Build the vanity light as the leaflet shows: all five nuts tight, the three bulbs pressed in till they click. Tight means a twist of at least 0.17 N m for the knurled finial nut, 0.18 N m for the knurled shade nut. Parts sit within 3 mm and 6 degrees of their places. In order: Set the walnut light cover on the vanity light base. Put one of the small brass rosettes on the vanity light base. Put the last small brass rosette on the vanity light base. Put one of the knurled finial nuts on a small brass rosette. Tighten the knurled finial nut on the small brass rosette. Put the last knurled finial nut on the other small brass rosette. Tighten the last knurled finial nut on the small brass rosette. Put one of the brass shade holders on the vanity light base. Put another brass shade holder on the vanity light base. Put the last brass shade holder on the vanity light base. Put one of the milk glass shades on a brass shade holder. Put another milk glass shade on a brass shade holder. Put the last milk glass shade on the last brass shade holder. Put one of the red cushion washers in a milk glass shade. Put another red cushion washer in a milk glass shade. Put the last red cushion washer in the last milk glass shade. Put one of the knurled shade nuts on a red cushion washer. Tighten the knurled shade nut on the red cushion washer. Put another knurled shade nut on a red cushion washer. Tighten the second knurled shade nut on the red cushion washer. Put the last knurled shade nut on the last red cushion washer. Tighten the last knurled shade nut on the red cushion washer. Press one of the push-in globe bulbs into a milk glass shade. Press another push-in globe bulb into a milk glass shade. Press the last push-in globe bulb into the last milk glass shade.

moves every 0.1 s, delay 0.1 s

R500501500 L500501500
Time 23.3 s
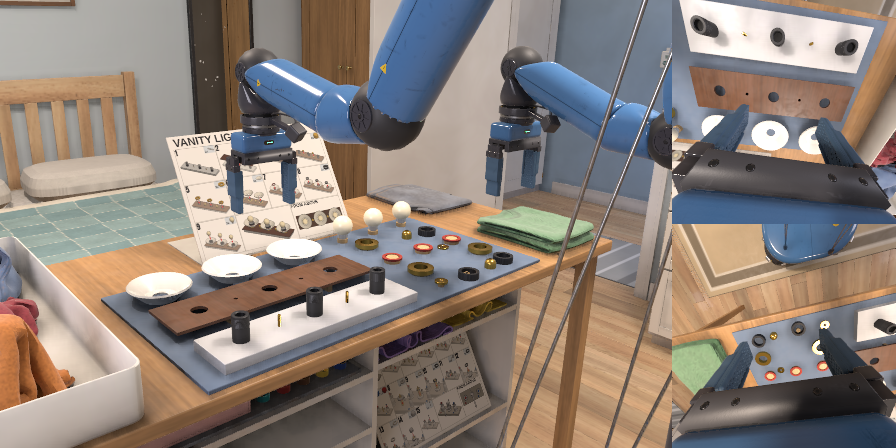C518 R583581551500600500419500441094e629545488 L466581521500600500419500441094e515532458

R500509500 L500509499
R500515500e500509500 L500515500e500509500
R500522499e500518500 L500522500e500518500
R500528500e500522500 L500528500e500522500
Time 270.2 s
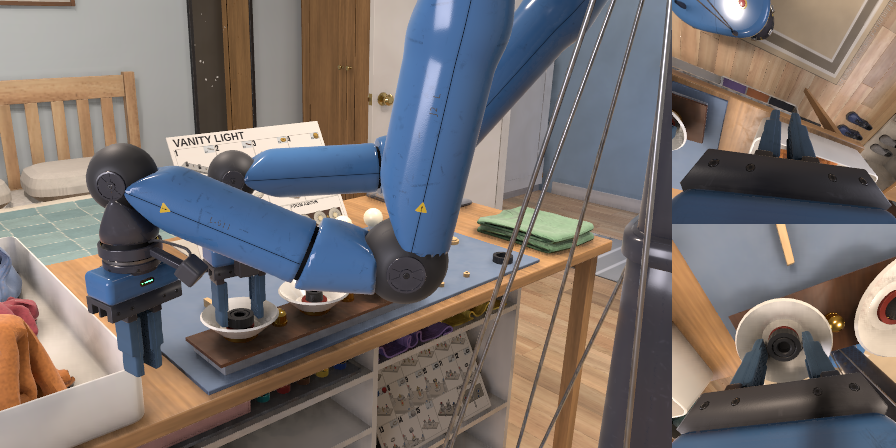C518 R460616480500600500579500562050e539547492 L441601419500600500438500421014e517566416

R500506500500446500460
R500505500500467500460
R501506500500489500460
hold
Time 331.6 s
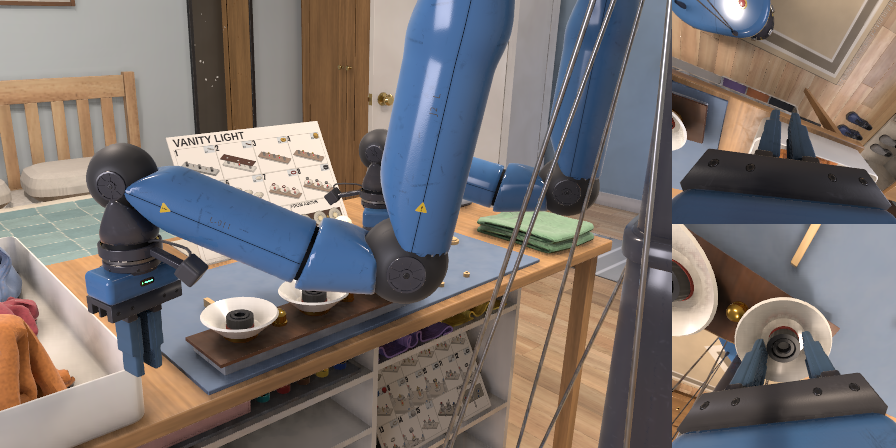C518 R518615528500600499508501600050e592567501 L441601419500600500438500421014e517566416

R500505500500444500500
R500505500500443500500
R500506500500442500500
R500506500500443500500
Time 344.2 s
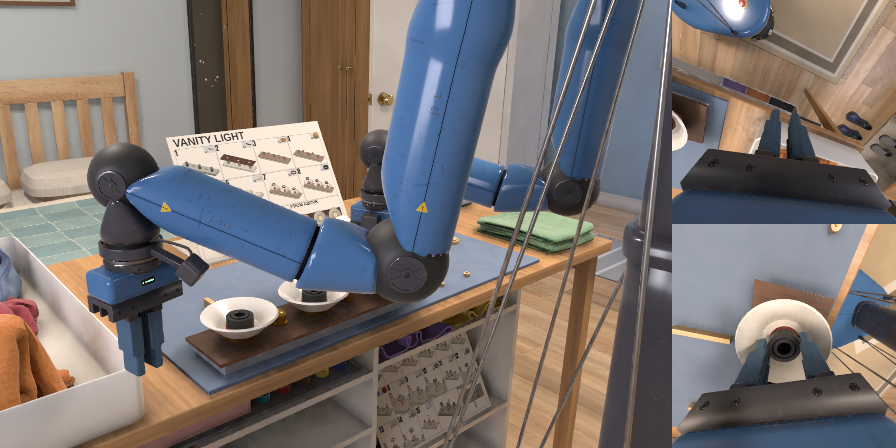C518 R518616528500600500589500455043e593567501 L441601419500600500438500421014e517566416

R498506500500557500500
R498506500500558501500
R498506500500558501500
R498506500500557501500
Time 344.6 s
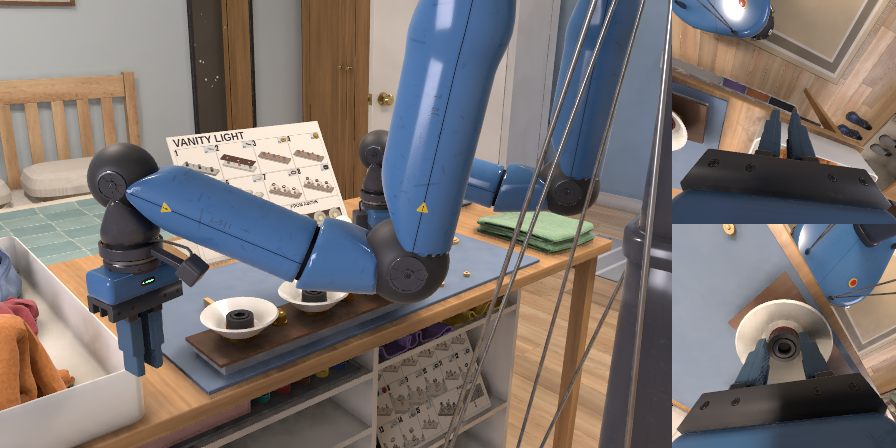C518 R518616528501600500511500401043e592567501 L441601419500600500438500421014e517566416

R498506500500557500500
R498506501500557500500
R498506501501557501500
R498506501501557501500
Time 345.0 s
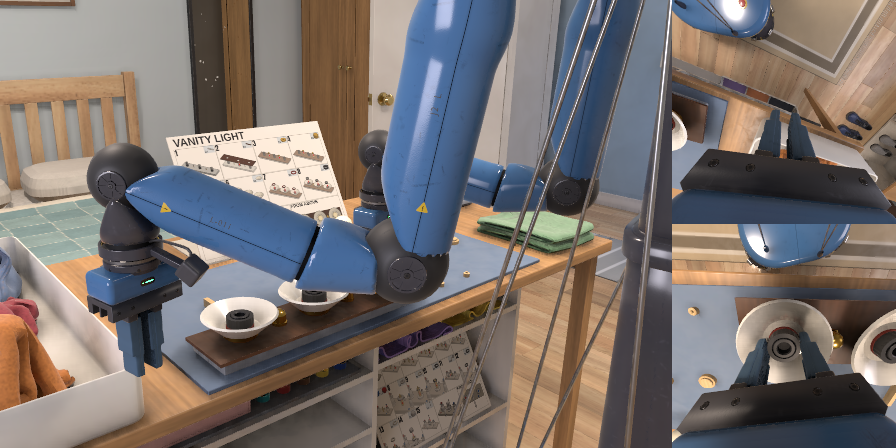C518 R518616528501600500430500428043e592567501 L441601419500600500438500421014e517566416

R498506501500558500500
R499506501500558500500
R499506501501557500500
R499506501501557500500
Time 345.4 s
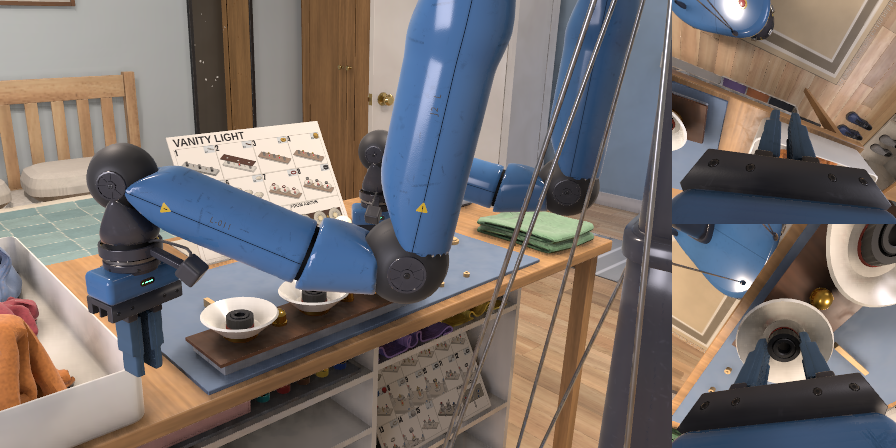C518 R518616528500600499400500498043e592567501 L441601419500600500438500421014e517566416

R499506501500557500500
R499506501500557500500
R499506501500556500500
R500506501500551500500
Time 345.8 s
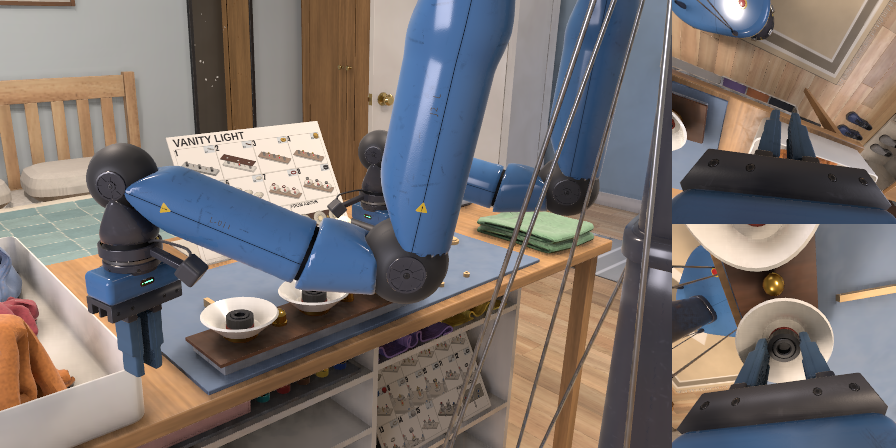C518 R518616528500600500444500583043e592567501 L441601419500600500438500421014e517566416

R500506501500544500500
R500506500500532500500
R500506500500519500514
R500506500500509500507
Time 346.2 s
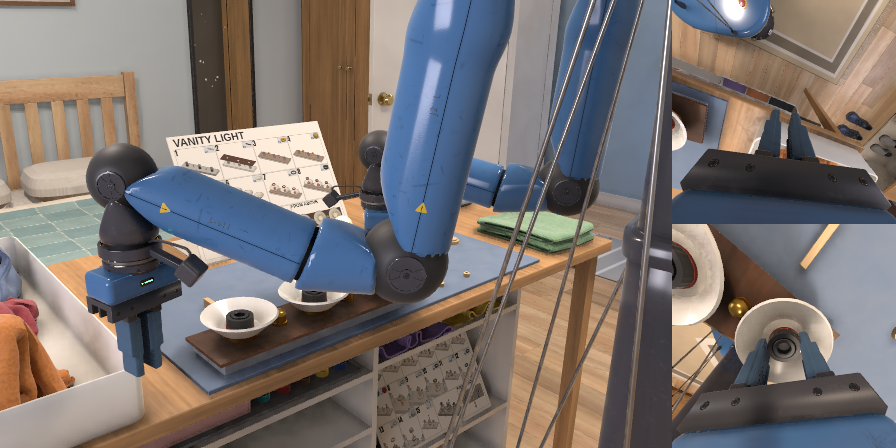C518 R518616528500600500507500600043e592567501 L441601419500600500438500421014e517566416

hold
hold
hold
hold
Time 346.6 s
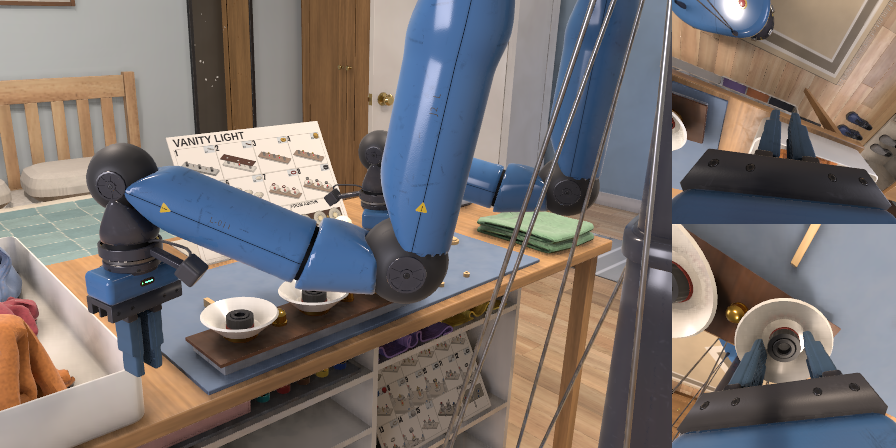C518 R517616528500600500515500599057e592567501 L441601419500600500438500421014e517566416

hold
hold
hold
hold
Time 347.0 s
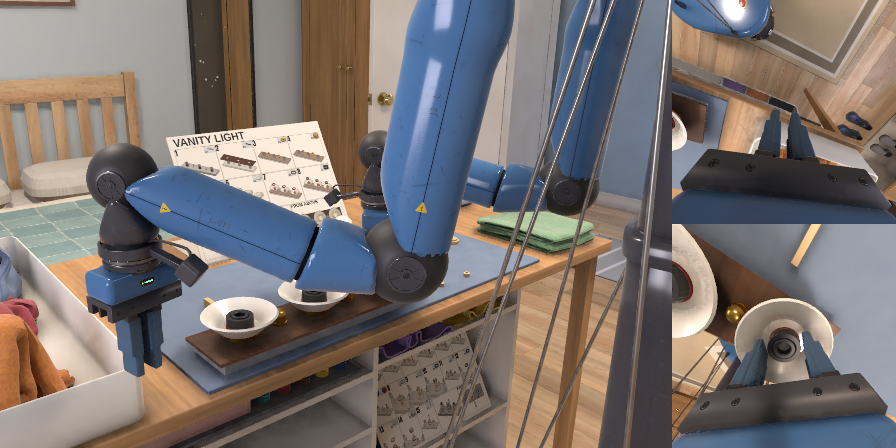C518 R517616528500600500514500599050e592567501 L441601419500600500438500421014e517566416

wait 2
R500506500500477500500
R500506500500455500500
R500506500500448500500
R500506500500447500500
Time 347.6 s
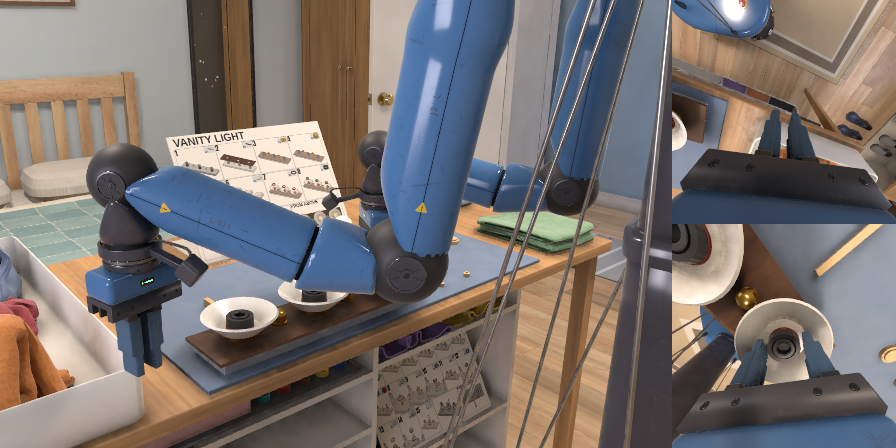C518 R517616528500600500480500598050e592567501 L441601419500600500438500421014e517566416

R500505500500447500500
R500505500500447500500
R500506500500448500500
R500506500500448500500
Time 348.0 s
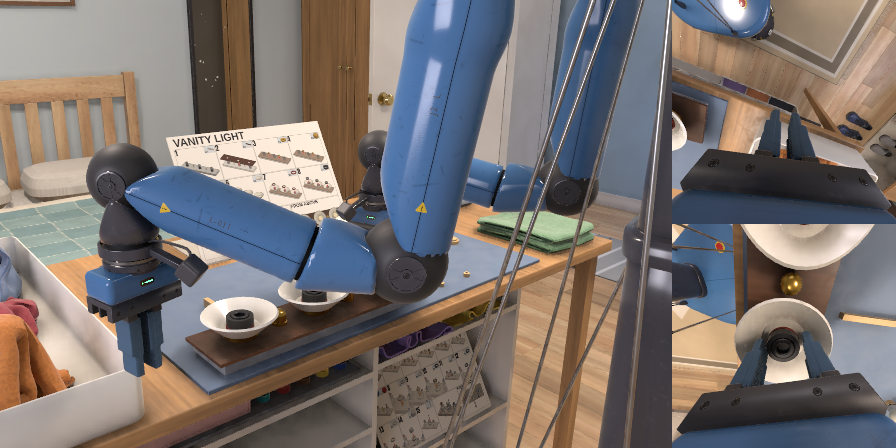C518 R517616528500600500410500544050e592567501 L441601419500600500438500421014e517566416

R500506500500447500500
R500506500500447500500
R501506500500448500500
R501506500500448500500
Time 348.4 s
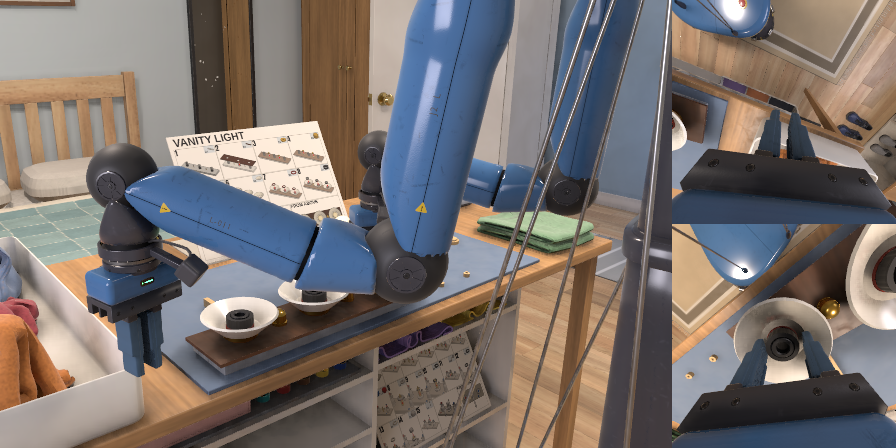C518 R517616528500600500406500465050e592567501 L441601419500600500438500421014e517566416

R500506500500447500500
R500505500500447500500
R500505500500448500500
R500506500500448500500
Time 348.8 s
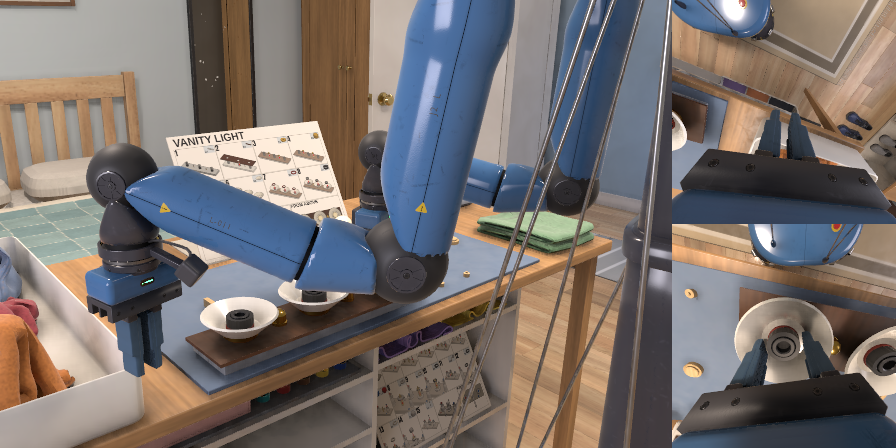C518 R517616528500600500462500408050e592567501 L441601419500600500438500421014e517566416

R500506500500447500500
R500506500500451500460
R500506500500470500460
R500506500500490500460
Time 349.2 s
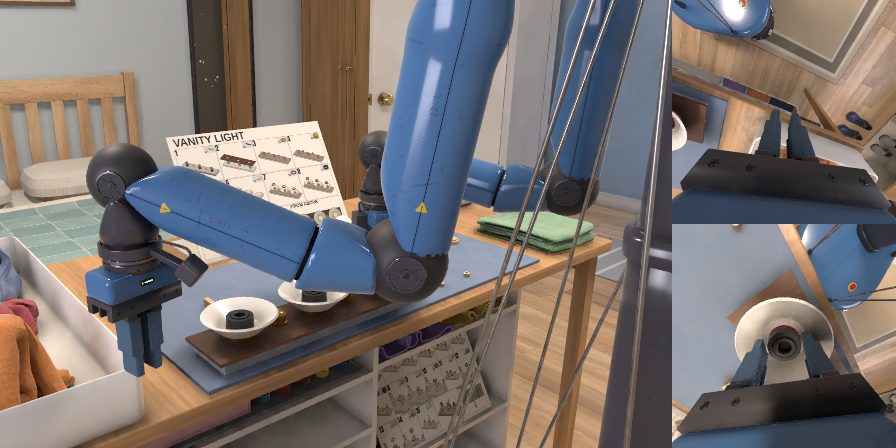C518 R517616528500600500534500406050e592567501 L441601419500600500438500421014e517566416

hold
hold
R500505501501500500490
R500505501501500500490
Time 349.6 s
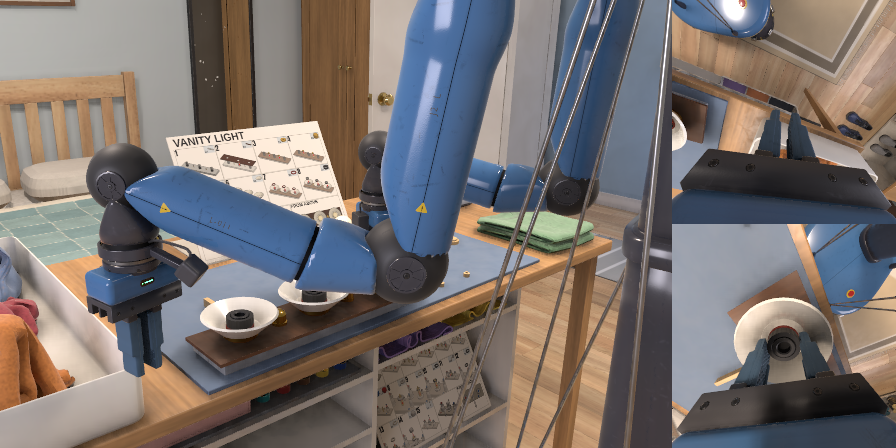C518 R518616528500600500538500407043e592567501 L441601419500600500438500421014e517566416

R500505501500501500490
hold
hold
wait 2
R500505501500522500500
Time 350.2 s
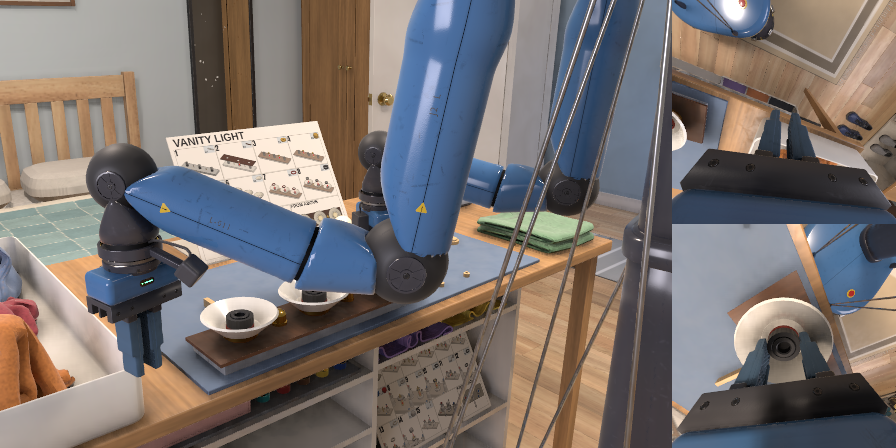C518 R518616528500600500537500407043e592567501 L441601419500600500438500421014e517566416

R500505501500545500500
R500505500500552500500
R500505500500553500500
R500505500500553500500
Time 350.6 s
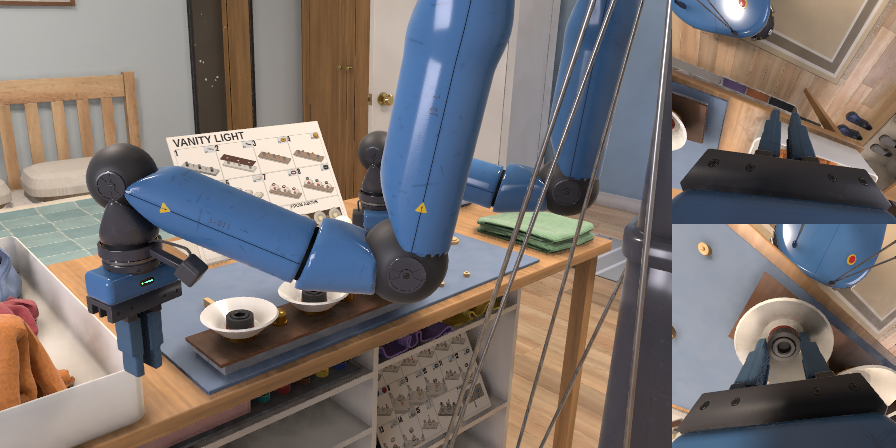C518 R517616528500600500484500401043e592567501 L441601419500600500438500421014e517566416

R500505500500552500500
R500505500500552500500
R500505500500553500500
R500505499500553500500
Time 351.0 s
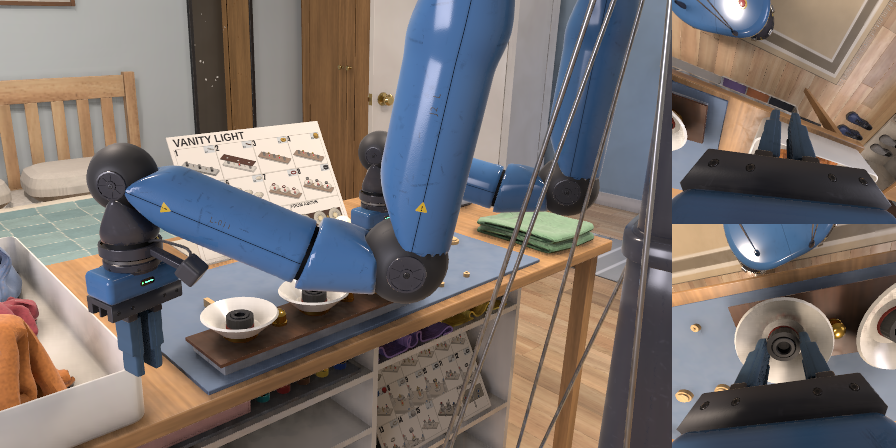C518 R518616528500600500417500444043e592567501 L441601419500600500438500421014e517566416

R500505499500552500500
R499505499500552500500
R499505499500553500500
R499505499500553500500
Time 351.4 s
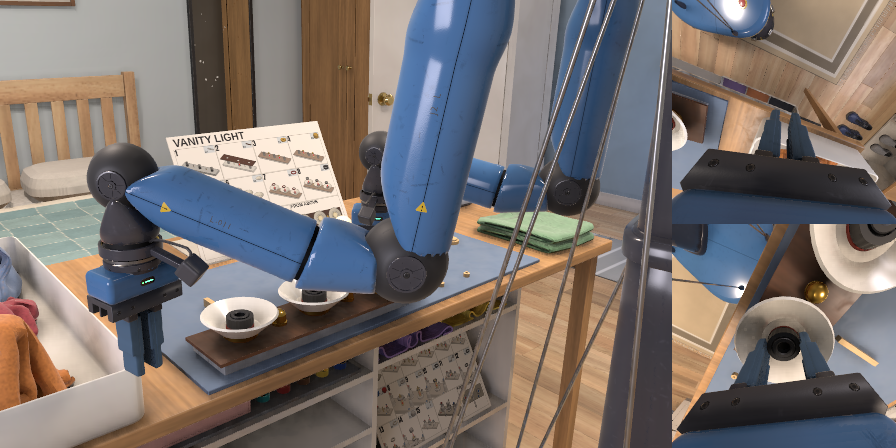C518 R518616528500600500402500521043e593567501 L441601419500600500438500421014e517566416

R499505499500551500500
R498505499500547500500
R498505499500540500500
R498505500500528500500
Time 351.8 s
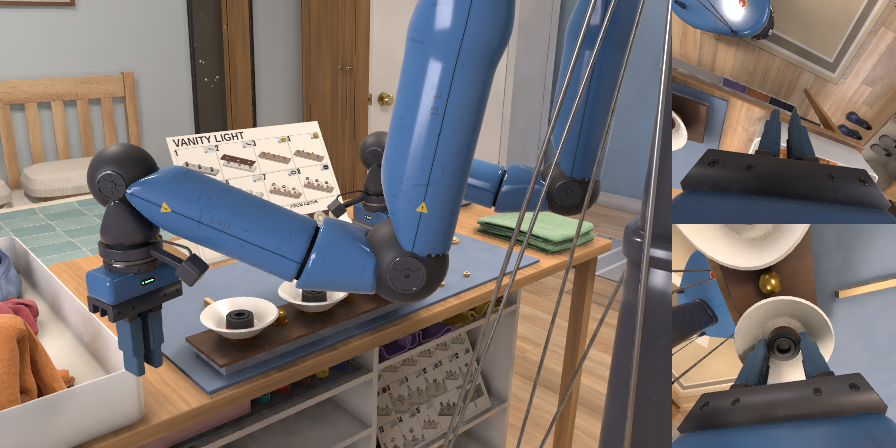C518 R518616528500600500445500584043e593567501 L441601419500600500438500421014e517566416

R499505500500518500500
R500505501500509500500
hold
hold
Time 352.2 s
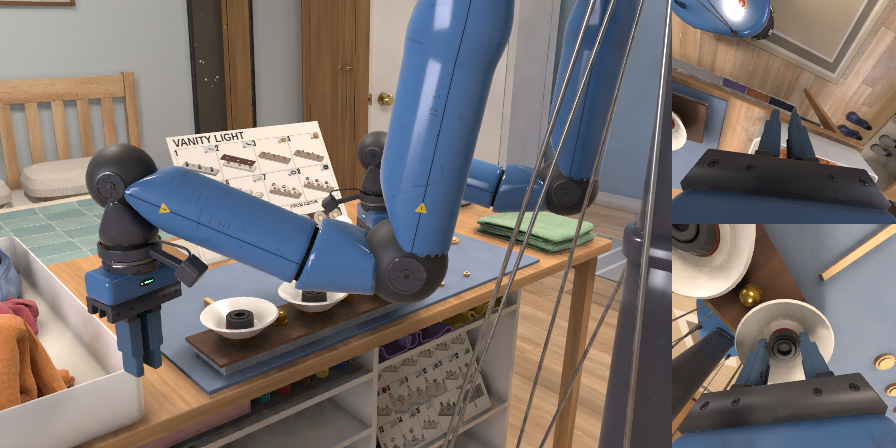C518 R517616528500600500472500596042e592567501 L441602419500600500438500421014e517566416

R501506500500510500500
R501506500500518500500
R501506500500514500500
hold
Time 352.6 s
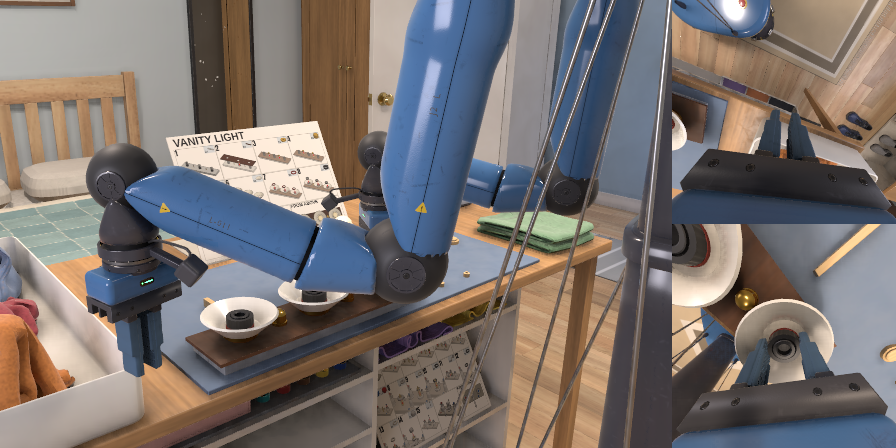C518 R517616528500600500485500599042e592567501 L441601419500600500438500421014e517566416

hold
R500506500500501500514
R500506500500501500509
hold
hold
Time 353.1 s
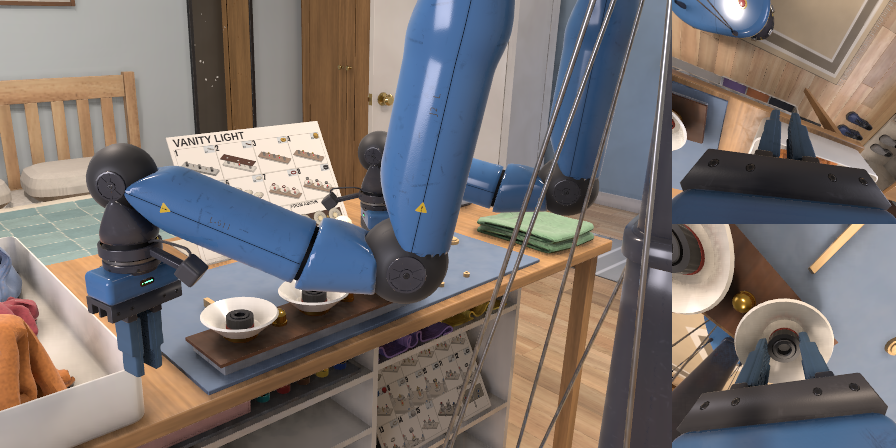C518 R517616528500600500489500599042e592567501 L441601419500600500438500421014e517566416

hold
R500505500
hold
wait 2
R500500500
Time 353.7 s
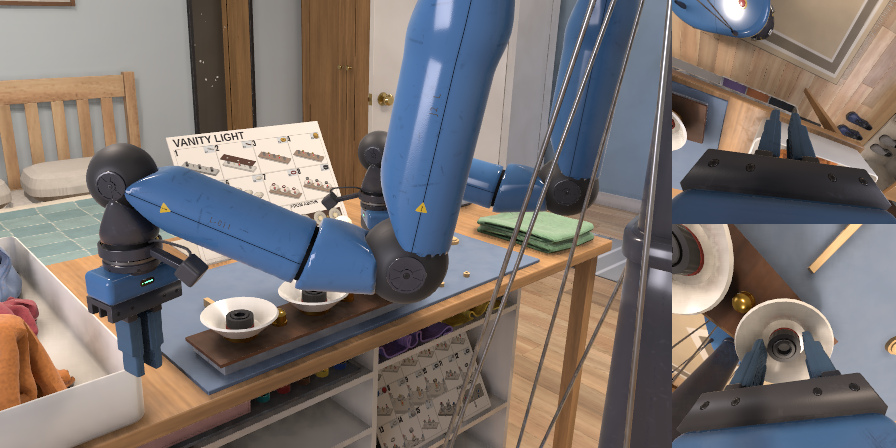C518 R517616528500600500490500599051e592567501 L441601419500600500438500421014e517566416

R501493501500499500500
R501487503500494500500
R502486507500487500500
R504494513500482500500
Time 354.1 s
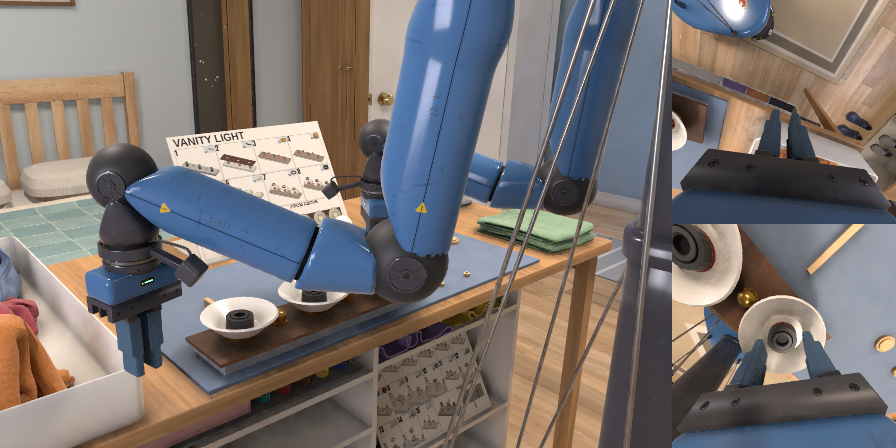C518 R518610529500600500483500599051e592567502 L441601419500600500438500421014e517566416

R506503517500480500500
R504510513500485500500
R502514507500492500500
hold
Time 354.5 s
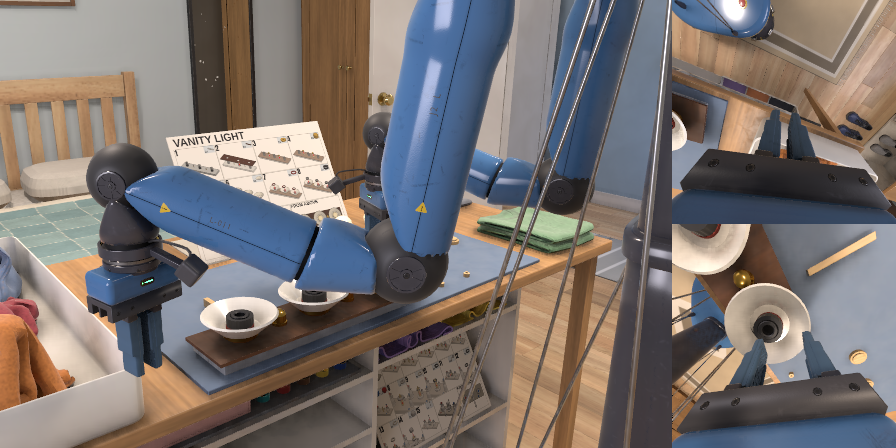C518 R519609535500600499461501592051e591567502 L441601419500600500438500421014e517566416

R501507500
hold
R500506500
L500505500
R500501500e500495500 L500500500e500495500
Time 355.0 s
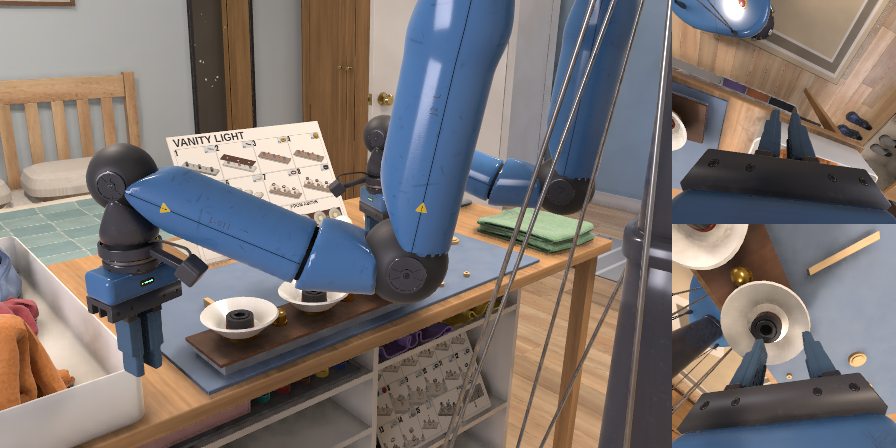C518 R520610535500600499458500591051e591567502 L441601419500600500438500421014e517566416

R500493500e500487500 L500493500e500487500
R500488500e500482500 L500489500e501482500
R500489500e500483500 L501490500e501483500
R500496500e500489500 L501496500e501489500
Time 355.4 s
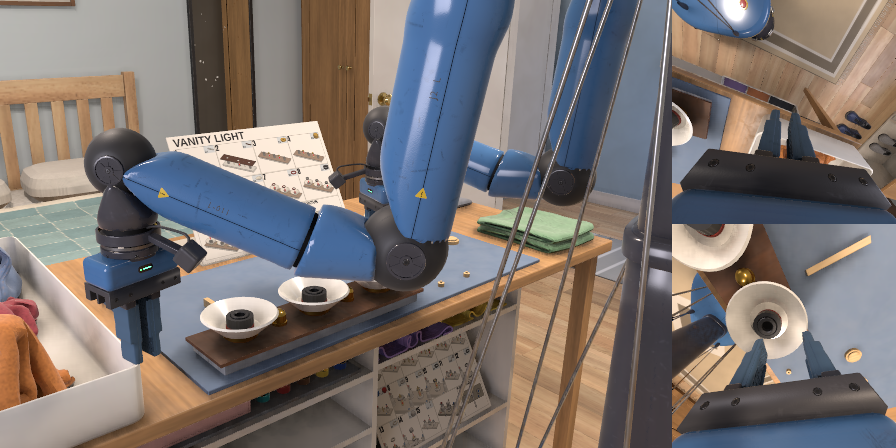C518 R520605535500600499458500591051e591562502 L440596419500600500438500421014e517562416

hold
hold
hold
hold
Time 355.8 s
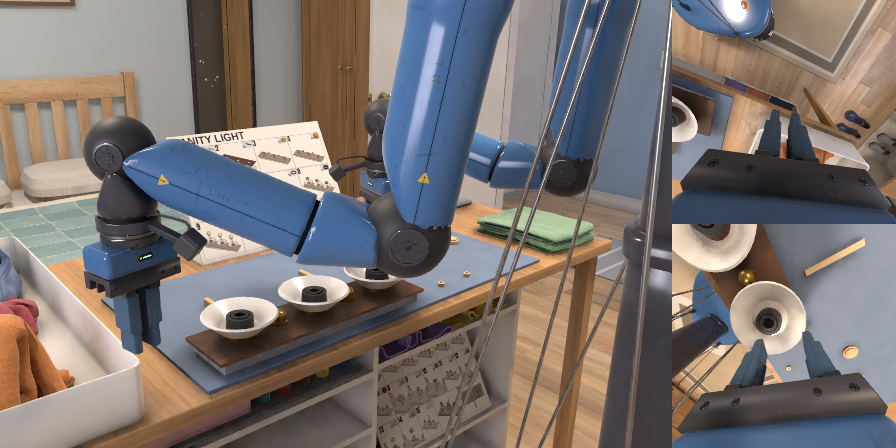C518 R520603535500600499458500591051e591559502 L441594419500600500438500421014e517559416

hold
B499498504
B496493515
R501505500 B493486530
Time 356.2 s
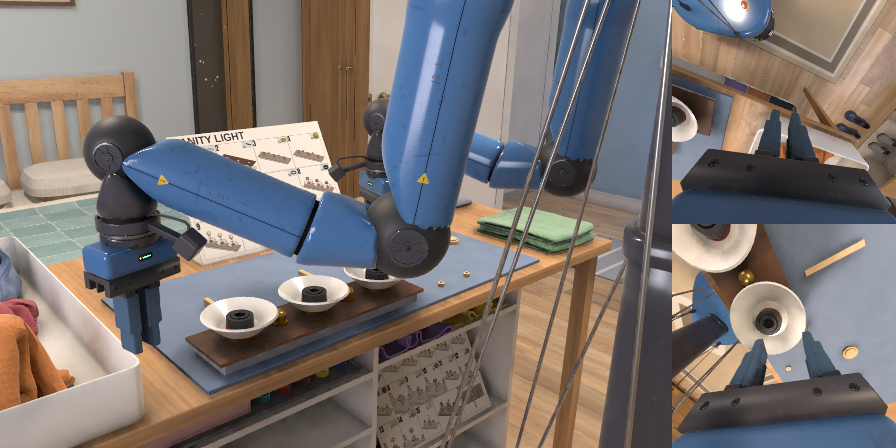C518 R520603535500600499458500591051e591559503 L441594419500600500438500421014e518559416

B490479545
B488473556
B486470563
B486469567
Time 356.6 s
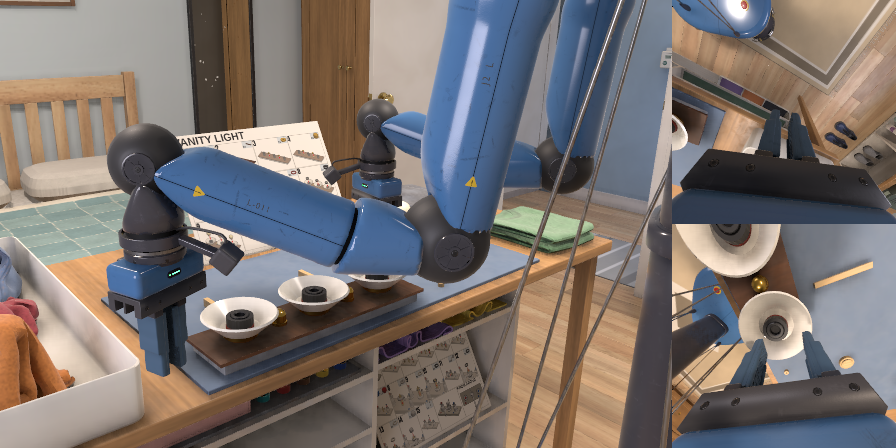C518 R517603531500600500446500584051e592559508 L454594405501600500450501414014e531559412

B487469566
B488471561
B489476552
B491483539
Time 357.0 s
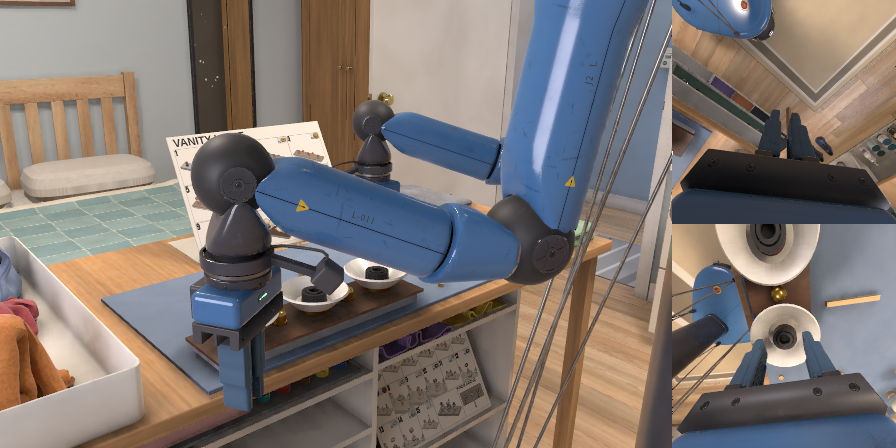C518 R514603525500600499431500572051e592559517 L478594389500600500468500405014e551559411

B495489525
hold
hold
hold
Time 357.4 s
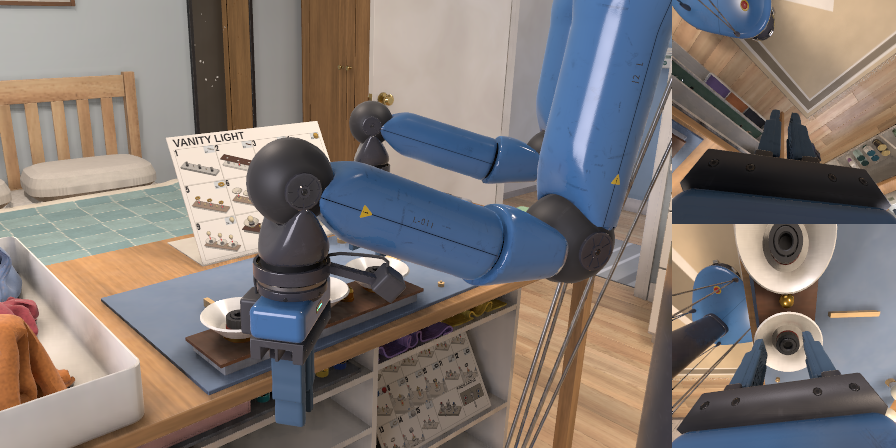C518 R513602522500600499425500566051e591559521 L488594384500600500476500403014e559559412

hold
L501505500
hold
hold
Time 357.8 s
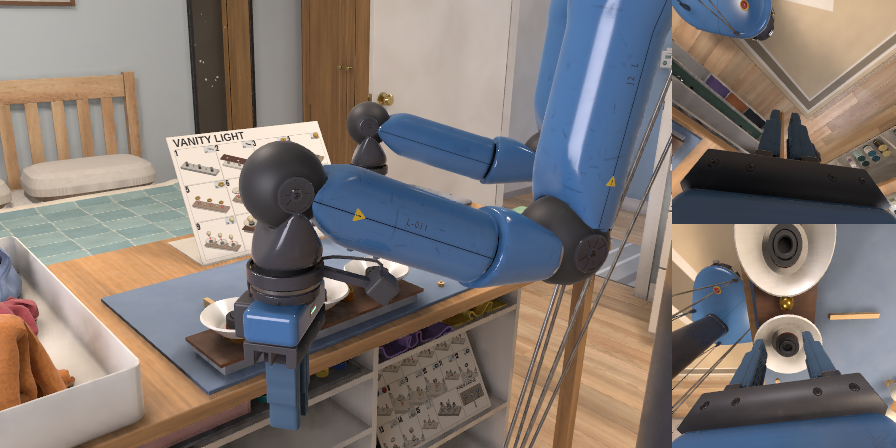C518 R512603522500600499425500566051e591559521 L487594384500600500476500403014e559559412

hold
hold
R499502507500497500511 L499502500
R498502516500493500500 L500501500
